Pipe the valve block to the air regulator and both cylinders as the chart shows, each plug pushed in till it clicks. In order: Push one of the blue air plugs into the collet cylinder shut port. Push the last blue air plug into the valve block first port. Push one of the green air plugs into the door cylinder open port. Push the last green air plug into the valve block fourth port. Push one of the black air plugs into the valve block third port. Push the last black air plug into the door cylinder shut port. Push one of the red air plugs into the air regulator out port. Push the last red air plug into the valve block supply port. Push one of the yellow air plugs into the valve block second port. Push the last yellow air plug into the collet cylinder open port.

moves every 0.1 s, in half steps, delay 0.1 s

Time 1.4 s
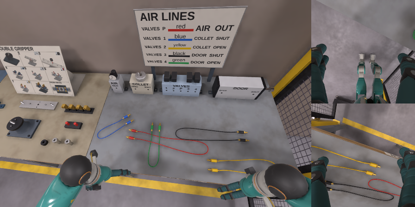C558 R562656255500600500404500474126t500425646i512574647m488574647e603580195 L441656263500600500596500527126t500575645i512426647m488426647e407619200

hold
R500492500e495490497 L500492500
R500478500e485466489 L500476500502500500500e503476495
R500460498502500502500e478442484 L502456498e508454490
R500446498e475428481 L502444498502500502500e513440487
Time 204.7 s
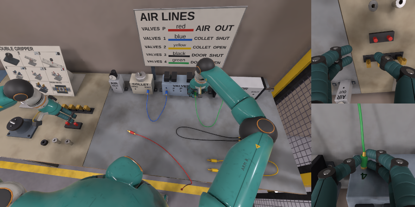C558 R541669366500599513400499508006t500489644i512512646m488513646e565609288 L386643326503600508405500530040t500529645i512472647m488472646e324585277

hold
hold
hold
hold
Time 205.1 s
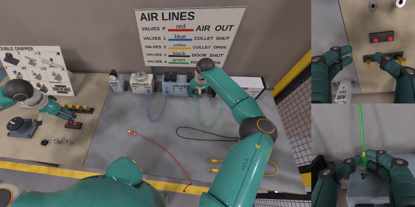C558 R541669366500599513400499508006t500489644i512512646m488513646e565609288 L386643326503600508405500530040t500529645i512472647m488472646e324585277

hold
hold
hold
hold
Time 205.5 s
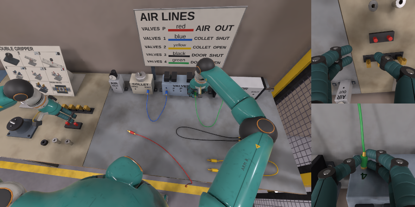C558 R541669366500599513400499508006t500489644i512512646m488513646e565609288 L386643326503600508405500530040t500529645i512472647m488472646e324585277

hold
hold
hold
hold
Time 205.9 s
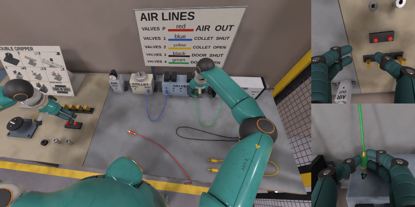C558 R541669366500599513400499508006t500489644i512512646m488513646e565609288 L386643326503600508405500530040t500529645i512472647m488472646e324585277

hold
hold
hold
hold
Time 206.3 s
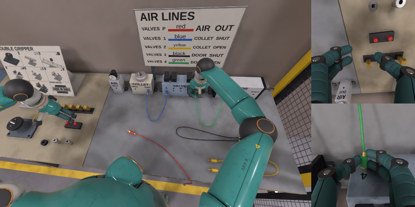C558 R541669366500599513400499508006t500489644i512512646m488513646e565609288 L386643326503600508405500530040t500529645i512472647m488472646e324585277

hold
hold
hold
hold
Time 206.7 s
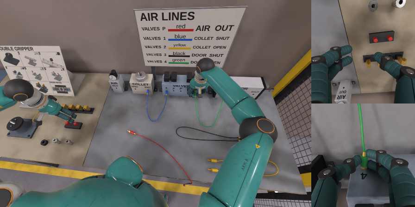C558 R541669366500599513400499508006t500489644i512512646m488513646e565609288 L386643326503600508405500530040t500529645i512472647m488472646e324585277

hold
R500500500 L500496497503500500500
hold
hold
hold
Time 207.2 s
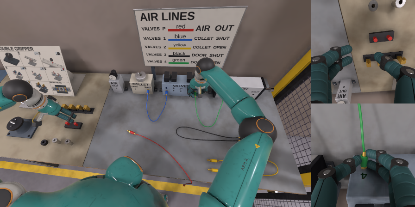C558 R541669366500599513400499508006t500489644i512512647m488513646e565609288 L386643326503600509405500530040t500529645i512472647m488472646e324585277

Rt500523487
Rt500516492i500485494m500486494
Rt500502498i500497498m500497498
Rt500492501i500505500m500505500
Rt500491501i500507500m500506500
Rt500491501i500507500m500506500
Rt500495500i500504500m500503500
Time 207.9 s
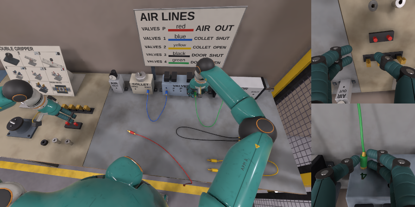C558 R541669366500599513400499508017t500482645i512517646m488517646e565609288 L386643326503600509405500530040t500529645i512472647m488472646e324585277

Rt500499500i500501500
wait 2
Rt500501500
R500498500
R500492500
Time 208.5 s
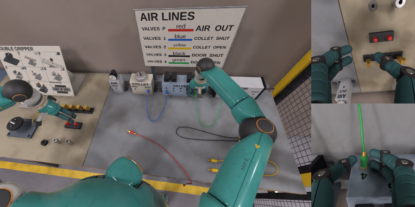C558 R541669366500599513400499508022t500480645i512519646m488519646e565609288 L386643326503600509405500530040t500529645i512472647m488472646e324585277

R500486500
R498490501
hold
R500500500
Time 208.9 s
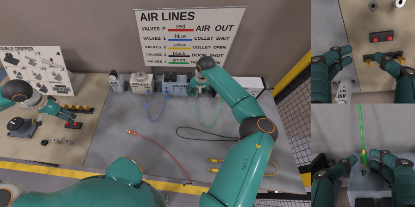C558 R541667366500599513400499508021t500480645i512519646m488519646e565608288 L386643326503600509405500530040t500529645i512472647m488472646e324585277

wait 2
R499498498
R499494496
R500484490
R499476486
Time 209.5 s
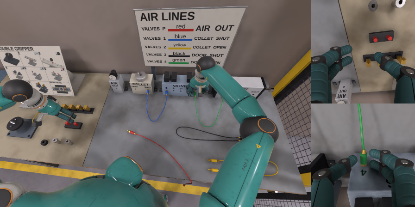C558 R541666366500599513400499508021t500480645i512519646m488519646e566608287 L386643326503600509405500530040t500529645i512472647m488472646e324585277

R499472478
R496474468
R494480459499492498500
R495488454497482500500t500499500
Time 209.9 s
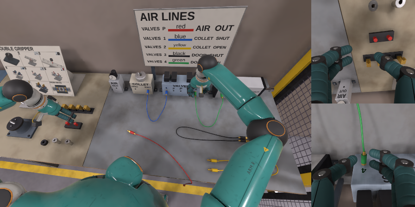C558 R540660360500599513400499507021t500480645i512519646m488519646e570605283 L386643326503600509405500530040t500529645i512472647m488472646e324585277

R497494454496474498500
R501498459496468498500
R504500459496466498500
R507500460495466496500
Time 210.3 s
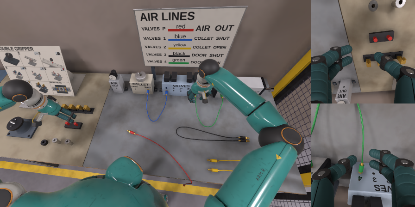C558 R540659350499599511401501487022t500480645i512519646m488519646e576604277 L386643326503600509405500530040t500529645i512472647m488472646e324585277

R512500460495466496500
R517502459495464496500
R519502460496464498500
R522502460496466498500
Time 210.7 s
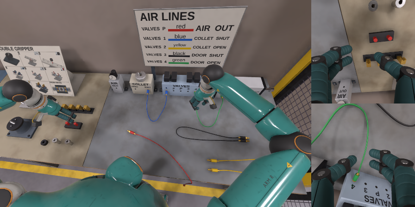C558 R543659341500600507408503461022t500480645i512519646m488519646e580602271 L386643326503600509405500530040t500529645i512472647m488472646e324585277

R528502461495466496500
R531502461495464496500
R534504462496464498500
R536506462496466498500
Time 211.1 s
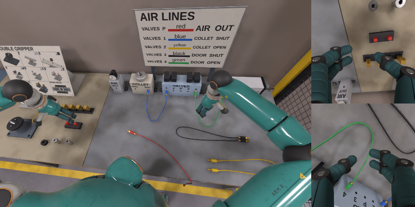C558 R549660333500600504422503438022t500480645i512519646m488519646e585601263 L386643326503600509405500530040t500529645i512472647m488472646e324585277

R539506462495466496500
R542506463495466496500
R546508465495466496500
R550510467498464497500
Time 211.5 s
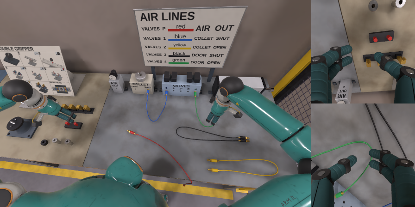C558 R556661325502600502438502422022t500480645i512519646m488519646e587599257 L386643326503600509405500530040t500529645i512472647m488472646e324585277

R553510467498464497500
R556508464495466496500
R562508465495466496500
R564510468495466496500
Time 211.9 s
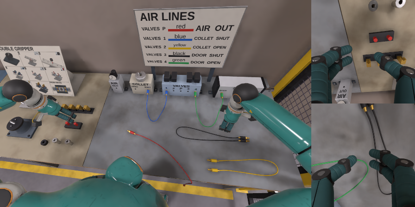C558 R569663317504600499463501407022t500480645i512519646m488519646e591596246 L386643326503600509405500530040t500529645i512472647m488472646e324585277

R562514470496466498500
R560514474498468497500
R556512477498478497500
R547510482499488498500
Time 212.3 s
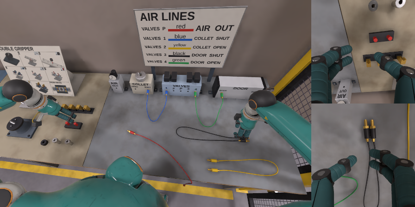C558 R583666310507600498486499401022t500480645i512519646m488519646e592594239 L386643326503600509405500530040t500529645i512472647m488472646e324585277

R535508486
R524506492
R515504496
hold
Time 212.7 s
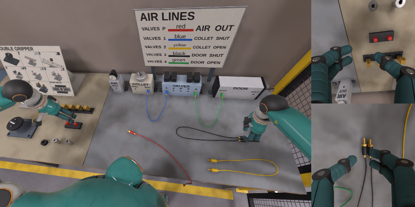C558 R589668308507600498490499401022t500480645i512519646m488519646e592593237 L386643326503600509405500530040t500529645i512472647m488472646e324585277

hold
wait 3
R500502500
R500504500
hold
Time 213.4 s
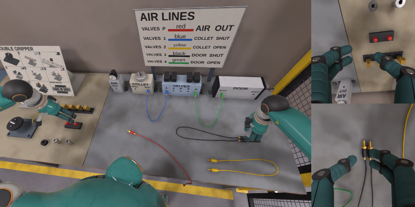C558 R590668308507600498490499401022t500480645i512519646m488519646e592593236 L386643326503600509405500530040t500529645i512472647m488472646e324585277

hold
hold
R498504501
R498506501
R498510501
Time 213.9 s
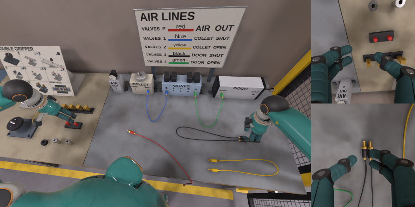C558 R590669308507600498490499401022t500480645i512519646m488519646e592594237 L386643326503600509405500530040t500529645i512472647m488472646e324585277

R500510503
R498512504
R498512504
R498512504
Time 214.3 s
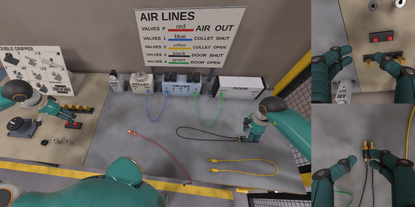C558 R590671308507600498489499401022t500480645i512519646m488519646e592595237 L386643326503600509405500530040t500529645i512472647m488472646e324585277

R498510504500502500500
R498510504
R500510503
R500510503
